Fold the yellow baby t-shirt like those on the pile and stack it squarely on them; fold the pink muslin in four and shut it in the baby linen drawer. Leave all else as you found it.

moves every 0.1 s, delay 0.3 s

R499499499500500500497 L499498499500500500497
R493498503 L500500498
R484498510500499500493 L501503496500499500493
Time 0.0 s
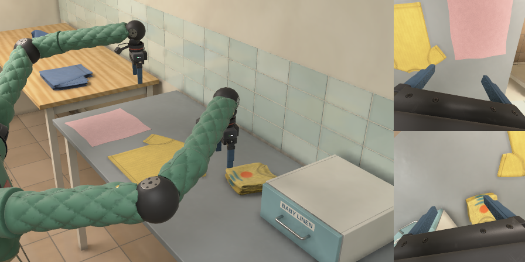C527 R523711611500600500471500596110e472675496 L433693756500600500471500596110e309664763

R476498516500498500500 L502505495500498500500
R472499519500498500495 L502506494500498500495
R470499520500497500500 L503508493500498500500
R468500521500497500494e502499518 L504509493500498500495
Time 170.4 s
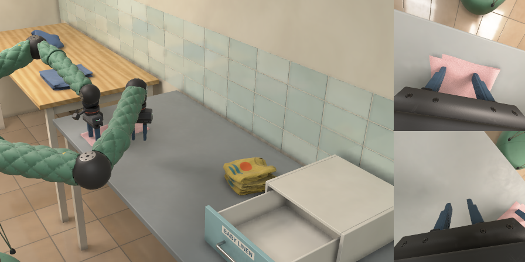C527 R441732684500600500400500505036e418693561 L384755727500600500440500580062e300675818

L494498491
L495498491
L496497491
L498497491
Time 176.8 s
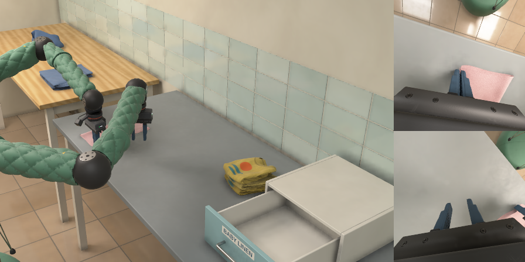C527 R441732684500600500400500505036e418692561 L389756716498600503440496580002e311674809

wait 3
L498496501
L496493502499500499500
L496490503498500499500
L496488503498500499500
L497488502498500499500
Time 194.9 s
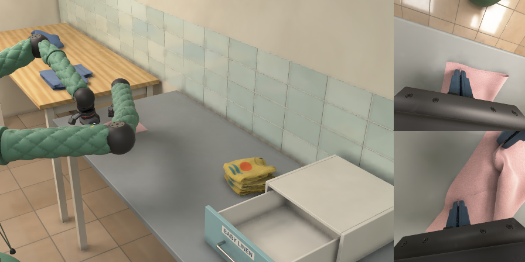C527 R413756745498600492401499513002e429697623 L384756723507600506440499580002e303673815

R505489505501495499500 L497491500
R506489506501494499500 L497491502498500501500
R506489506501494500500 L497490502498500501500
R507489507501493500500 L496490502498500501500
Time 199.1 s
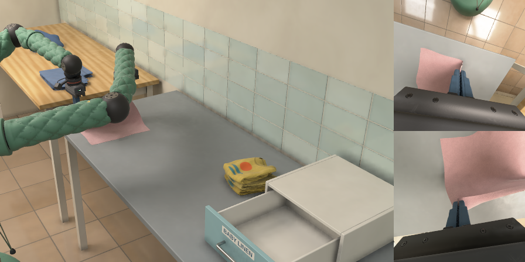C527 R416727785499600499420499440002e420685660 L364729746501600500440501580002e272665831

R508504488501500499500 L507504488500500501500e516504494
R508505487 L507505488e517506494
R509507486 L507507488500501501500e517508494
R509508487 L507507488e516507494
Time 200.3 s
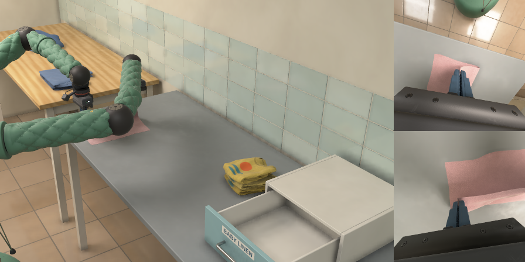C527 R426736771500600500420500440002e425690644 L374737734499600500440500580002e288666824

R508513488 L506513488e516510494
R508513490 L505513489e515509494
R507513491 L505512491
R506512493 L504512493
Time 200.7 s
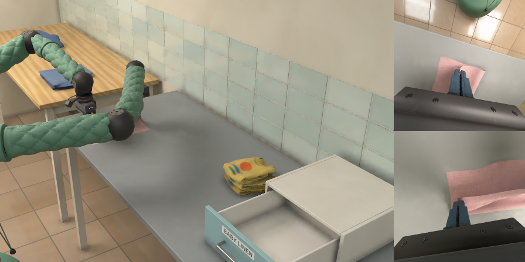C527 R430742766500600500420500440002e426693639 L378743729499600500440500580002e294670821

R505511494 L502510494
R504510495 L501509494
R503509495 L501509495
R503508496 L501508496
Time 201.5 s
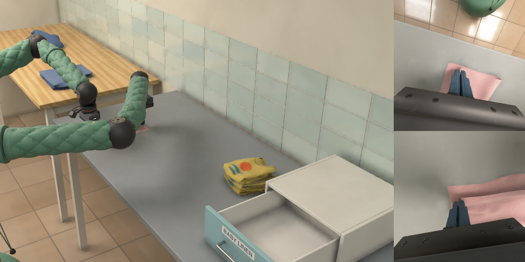C527 R435752760500600500420500440002e428698633 L382752724499600500440500580002e301674817

hold
hold
R500499499500501499500 L498500499
R500499497
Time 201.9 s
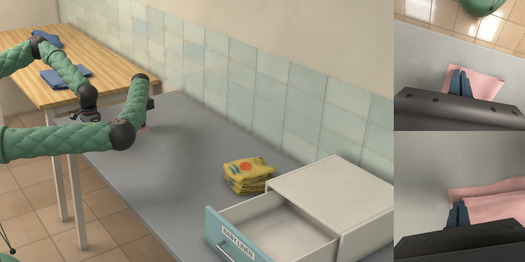C527 R435754759500600500420500440002e428699633 L383754724500600500440500580002e302675817

R500500495500502499500 L498501499
R501500494
R501500494500502500500 L499501499
R501500493500503500500
R500500493500503500500 L499501499500499500500
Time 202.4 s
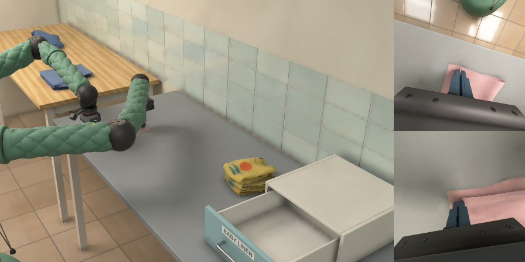C527 R436754758501600500419501441002e428699632 L382754724499600500440500580002e302675817

R500500494500502499500
R500500495500502499500 L499500500
R500500496
R499499498500501500500
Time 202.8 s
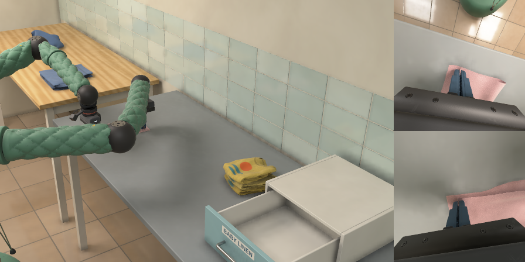C527 R436754755500600500417500444002e428699629 L383755723499600500440500580002e302676817

L499499500
hold
hold
R501499501500500501510 L501499498499500499510
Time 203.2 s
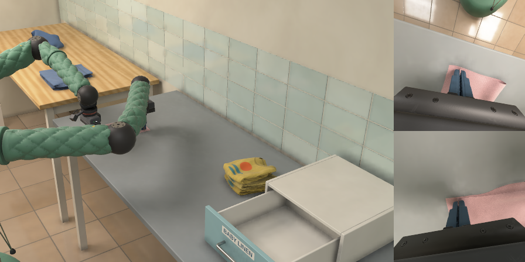C527 R437755754501600500416501446002e428700628 L383755723499600500440500580002e302676817

R503500502500500501522 L503499496499501499522
R504500503 L503499495500501499500
R504498504500500500517 L503498495500500499526
R504497504 L503498495
R504498504500500500504 L503498495500500500504e507502495
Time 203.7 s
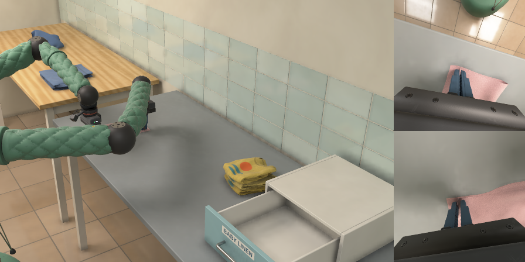C527 R437755754500600500416500446019e428700628 L384755723500600499440501580010e303676817

R503497503 L502497496
R502495501 L500495497
R500490501 L499490499
R499486500 L499485500
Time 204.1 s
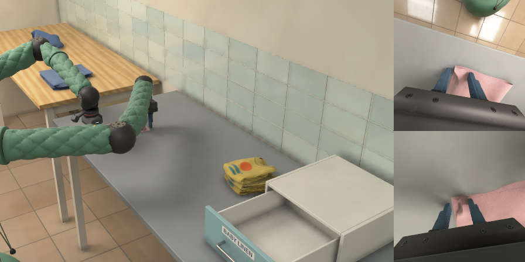C527 R440755756499600500416499446040e428700630 L385755720501600499440501580040e305676815

R498483500e499495506 L499478504
R498481499500500499496e499493505 L499472508500500500497
R497479499e499493506 L500469515500504500500
R497479499e499495505 L500469520500510500500
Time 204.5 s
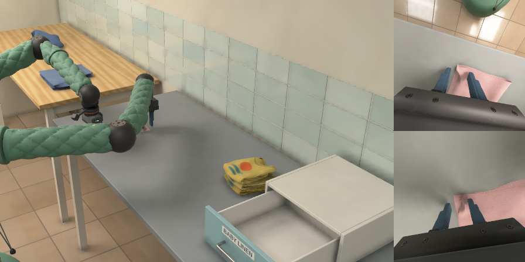C527 R440752757499600500416499446040e428699631 L386752720500600499440501580040e305674814

R497482499e499496505 L500471526500513500500
R497486499 L500475527500513500500
R498491499 L499485518500508500500
R498496500
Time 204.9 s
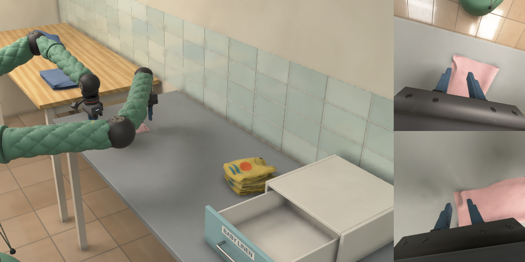C527 R440745756500600500416500446036e428695630 L386740725500600499446501584037e300669817

hold
hold
R499498500 L498498509500504499500
R499498500500500501500 L497497519500508499500
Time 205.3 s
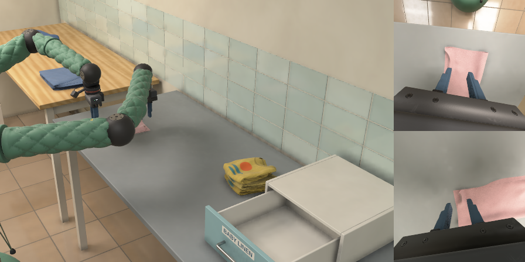C527 R439741756500600500416500446036e428693630 L386734733500600499456501590037e295668820

R499498500 L496497525499510499500e486508512
R499499499501500501500 L497498526499511499500
L499498529500513499500
R499499498 L500498529500514499500
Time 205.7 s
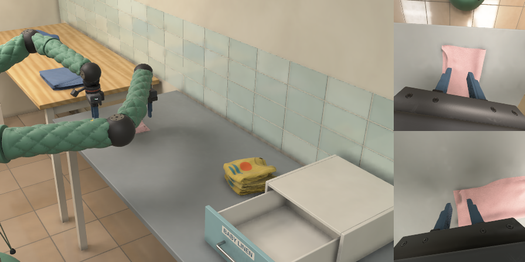C527 R440741756500600500416500446036e428693630 L386733737501600499461501592037e292669822

R499498499501500501500 L501497530499514498500
L502498531499515498500
R500499499 L503499531499516498500
R499499499501500501500 L505498530499517498500e491511507
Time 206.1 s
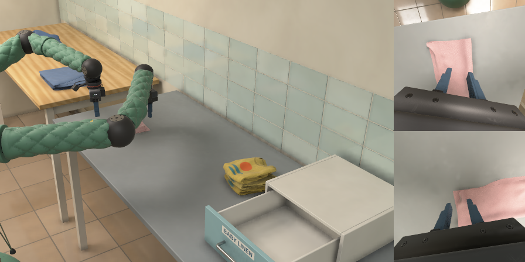C527 R440741755498600501416499446036e428693629 L386733748502600498479502598037e285672827

R499499499 L508498528500518498500
L510498524500518498500
R500499499501500501500 L513498521499518499500
L515499518499518499500
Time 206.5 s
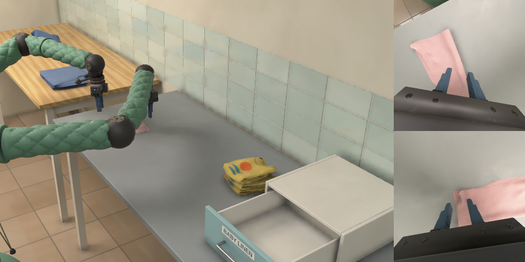C527 R440741755497600502416499446036e428694628 L388733762504600495503505600037e278676831

R500500500500501501500 L519500514500519499500
R499500500 L522501513501519499500e517508493
L525503513501518499500e522508490
R499500499 L527505513501518499500e524510489
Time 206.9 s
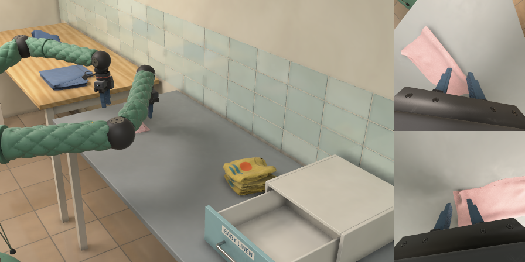C527 R440742755496600503416498446036e428695627 L393733771504600493529506595037e278679832

R499501500500500501500 L528507513501518500500
R498502501 L529507512501518500500
R498502501 L527508510500517499500
R499502500 L523508508500516499500
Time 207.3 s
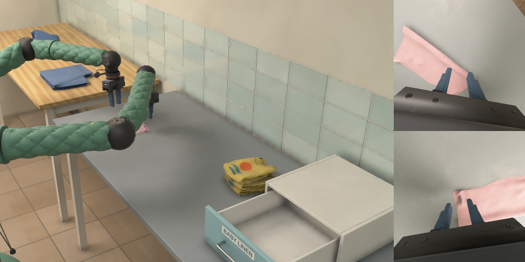C527 R440742755495600503415498447036e428695627 L404735777503600492554505584037e285682829

R499502500499500500500 L519508507501513499500
R499502500499500501500 L516508504501510500500
R498502501 L514509502501507500500e521509487
R499503501 L513510499500505500500e520508487
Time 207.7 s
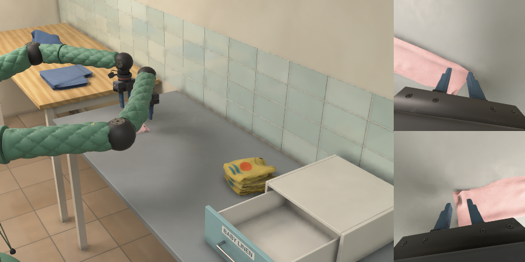C527 R440744755494600503415497447036e428696628 L416739782501600492574505568037e294686825

R499503500 L511509499500504500500
R499503500499500501500 L510509497500504500500
R499503501 L508508497500504500500
R499503501 L506507497500503500500
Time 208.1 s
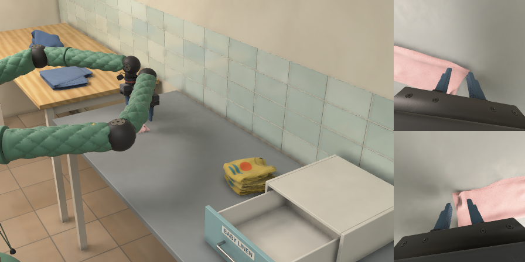C527 R440746755493600502416495447036e428697628 L422743783500600492581505558037e300688821

L503504499
hold
R498498500
hold
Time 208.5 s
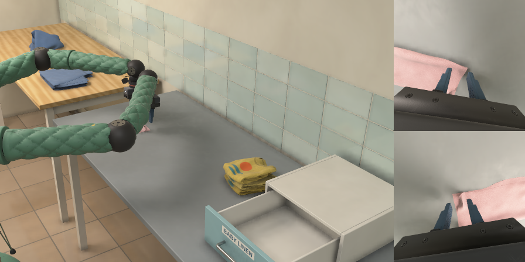C527 R440748755492600501416494447036e428698629 L427747781498600492584506554037e304690818

L499499500
R499501500 L500502500
R499504500 L500505500500500500497
R498507500 L500507500
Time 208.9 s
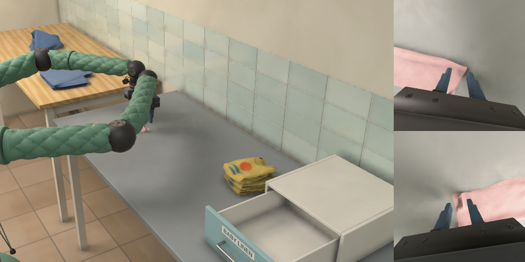C527 R440748755492600501416494447036e428698629 L427747781499600492584505554037e305690818

R498508501 L501508500500501501500
R498508501 L501508499500501501497
R498507500 L501508499
R498506500 L500507500
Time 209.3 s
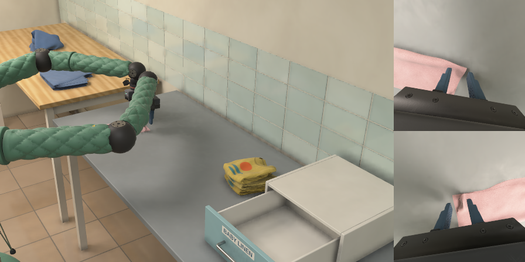C527 R440750755492600501416494447036e428699629 L427750781498600492584505554036e305692818

R499505500e500505507 L500505500
Re499503508 L500502500e506505495
hold
L498500500
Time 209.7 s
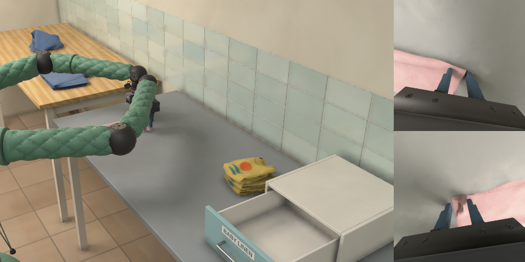C527 R440754756492600501416494447036e428701629 L428754781497600492585506553033e306694817

hold
hold
hold
R498499500
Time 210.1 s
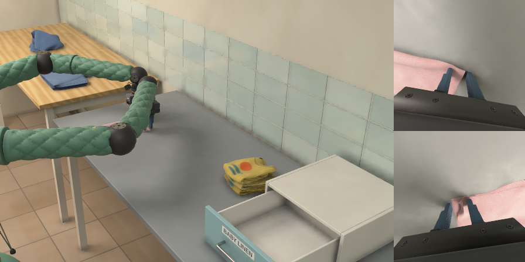C527 R440755756492600501416494447036e428701629 L429755781497600493585506553033e307694817

R498500500 L499500500
R498501500 L499501500
R499501500 L499501500
R499501500 L498501500
R499501501 L498501499
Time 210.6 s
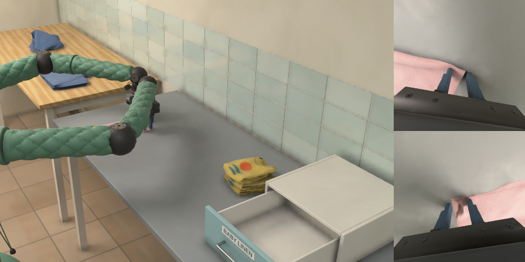C527 R440755755492600501416494447036e428701629 L429755781497600492585506553033e307694817

R498501501 L499501500
R498501500 L499501500
hold
L499502500
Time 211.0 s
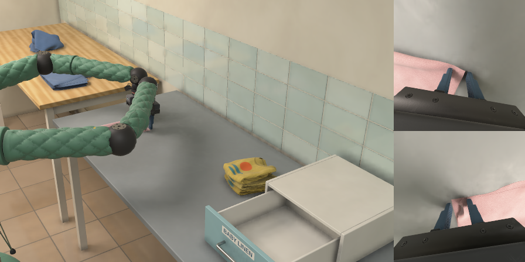C527 R440756756492600501416494447035e428702629 L428756781497600493585506553033e307695817

R498502500500499501496 L498502500500500500496
R497501500 L498501499
R496501499500500500496 L498501499500500500492
L497501499
R496501499499500501495 L497501499499500500496
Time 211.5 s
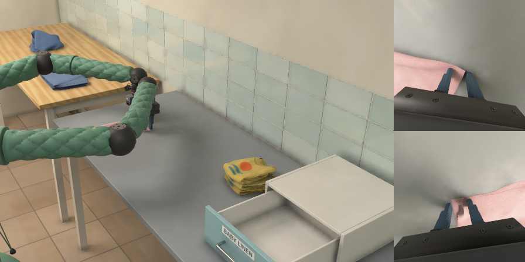C527 R440756756492600502416495446032e428702629 L428756781498600493585506553033e307695817

R495501498 L496500499
R495501499500500501495 L496500499499500501496
R495500498 L496500498
R495500498500500500495 L497501498500500500495
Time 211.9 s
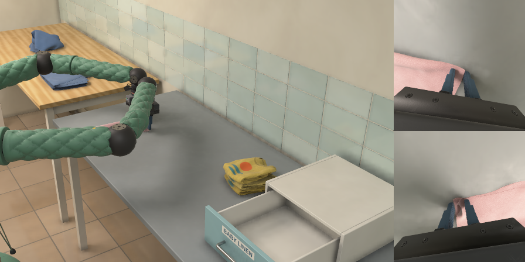C527 R440756755493600502416495446025e428702628 L428756781498600493585505553022e306695817

L496500498500500500500
R497501499499500500496 L497500500500500500496
R497501499 L497501500
R497501499500500501496 L497501500500500500497
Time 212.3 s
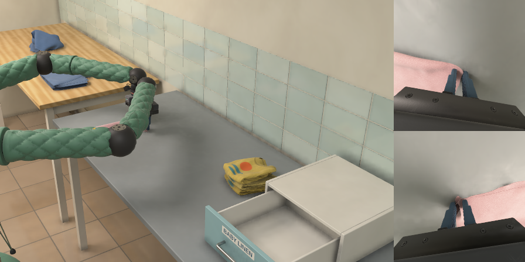C527 R438756755493600502416495446016e429702628 L427756780498600493585506553014e306695817

R497501498 L497501499
R497501498500500500497 L497501499500500500496
hold
R497501499 L497500500500500500495
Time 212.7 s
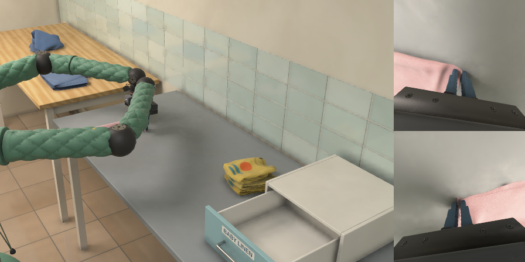C527 R438756754492600501416494446008e428702628 L427756780498600493585506553010e306695818

R497501499
R497501499 L497501500
hold
R498501499
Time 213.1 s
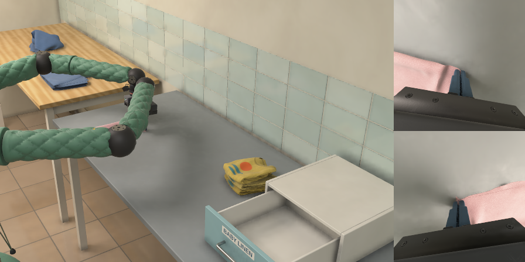C527 R437756754492600501416494446002e429702627 L426756779498600493585506553002e305695818

L498500501
hold
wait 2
R498498499 L498497500
R498495499501500499500 L498494500500500499500
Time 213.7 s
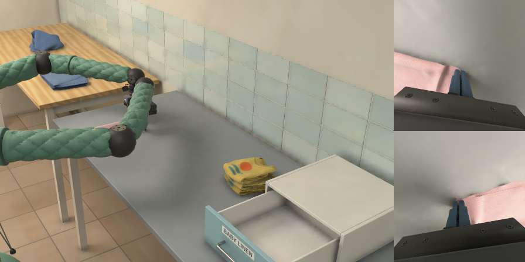C527 R437756754492600501416494446002e429702627 L426756779498600493585506553002e305695818

R498492499501500498500 L498491500501500498500
R497489499501501498500 L497488499501499498500
R497487499501501498500 L497487498501499498500
R498488499501500498500 L497488499501500498500
R498489500501500498500 L498490500501500498500
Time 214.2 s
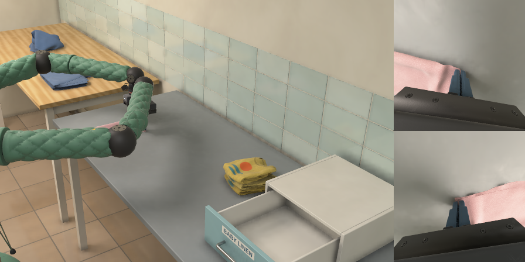C527 R436754753494600502416496446002e429702626 L426754779499600494585504553002e304694819

R498492500 L498492500
R498495500
R499497500500500499500 L499497500
hold
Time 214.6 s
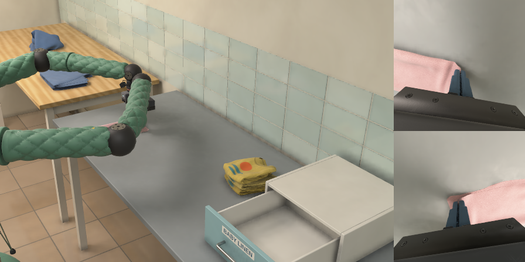C527 R436750753496600504415499447002e429700625 L425750779502600495584501554002e303692820

hold
R498499500
R498500500
R499502500
R500504501
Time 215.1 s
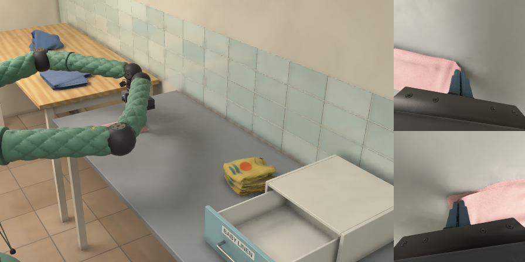C527 R436750753497600504415500447002e429699624 L425750779502600495584501554002e303692820

R501505501
R501505501501500500500
R501504500
R501502500500499500516
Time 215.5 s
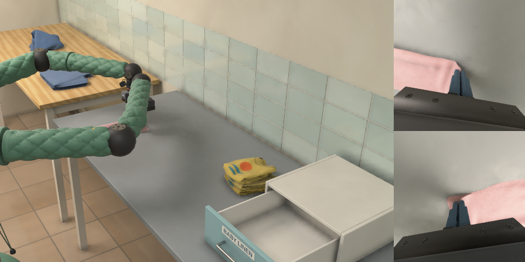C527 R436751753497600504415500447002e429700625 L425750779502600495584501554002e303692820

R501500501499499499500
R500499502498500499532
R500498503498500499500
R500498502499500499503
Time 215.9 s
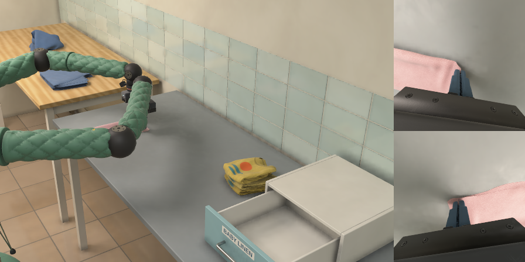C527 R437753753497600504416500446008e429701624 L425750779502600495584501554002e303692820

R500498501499500499500
hold
R498498501
hold
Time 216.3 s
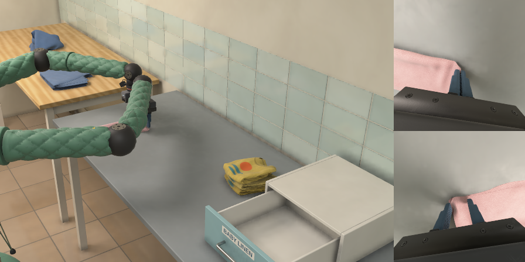C527 R438753754498600502416500446038e429701627 L425750779502600495584501554002e303692820

hold
hold
R498499500500500499496
R497500500
R497502499
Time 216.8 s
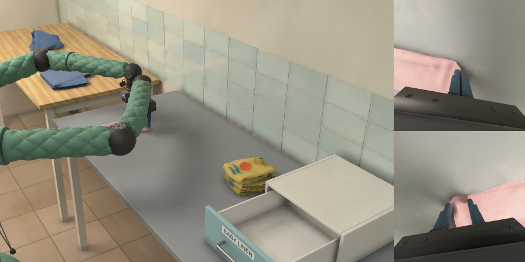C527 R438753754499600502416500446038e429701627 L425750779502600495584501554002e303692820

R498502499
R498502500
R498502501
R498502500
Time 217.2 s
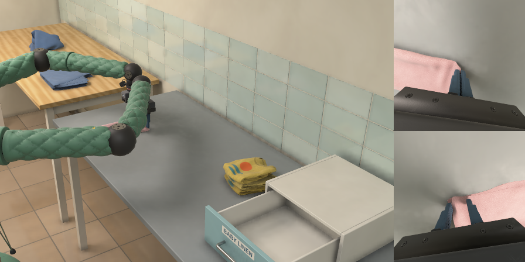C527 R437754754499600502416500446034e429701627 L425750779502600495584501554002e303692820

R499502500
R499502500
R499503500
R499503500
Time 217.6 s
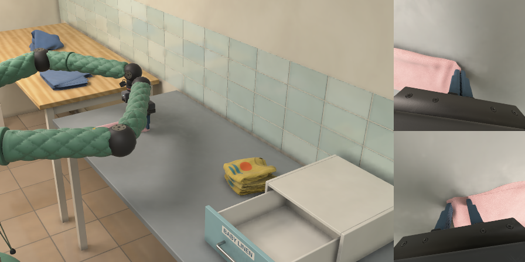C527 R437756754499600502416500446034e429702627 L425750779502600495584501554002e303692820

hold
hold
hold
R498502500500500500496
hold
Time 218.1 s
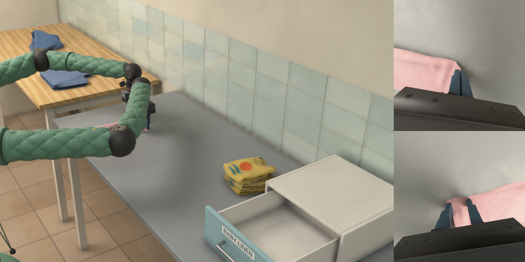C527 R437756754499600502416500446034e429702627 L425750779502600495584501554002e303692819

R497502499500500500490
R496502498
R496502498500500500497
hold
R497502499500500500496
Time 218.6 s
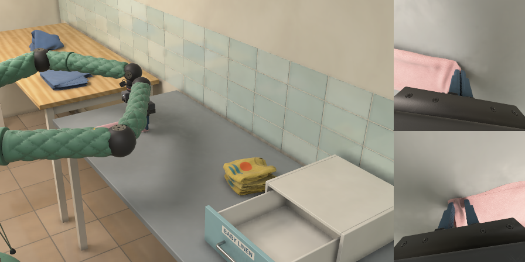C527 R437756754499600502416500446024e429702627 L425750779502600495584501554002e303692819

R496502498
R496502498500500500495
R496502498
R496502499500500500497
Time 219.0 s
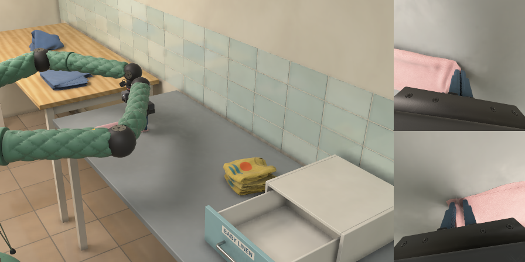C527 R436756754499600502416500446018e429702626 L425750779502600495584501554002e303692819

R496502499
R497502499500500501497
R496503498
hold
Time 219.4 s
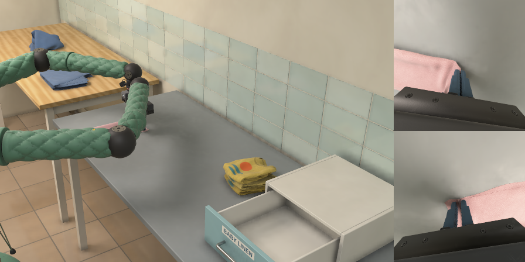C527 R435756753499600502416501446010e429702626 L425750779502600495584501554002e303692819

R496502498
hold
hold
hold
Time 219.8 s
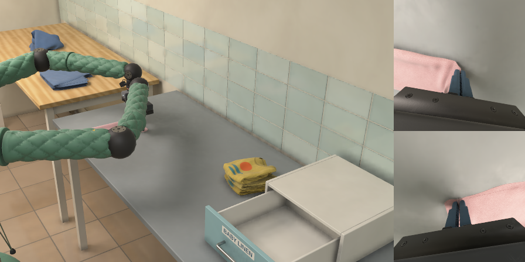C527 R434756753499600502416500446005e429703625 L425750779502600495584501554002e303692819

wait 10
R499498500499500500503
R499498500499500500509
R499498501499500500500
R500496502499500500513
R502496503499500500500
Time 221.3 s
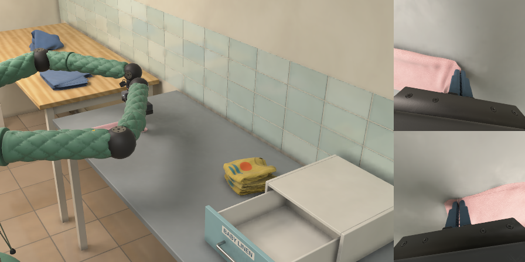C527 R434756752499600502416500446004e429702625 L425750779502600495584501554002e303692819

R504497503499500501512
R505498504499500501500
R506498505499500501508
R505498506
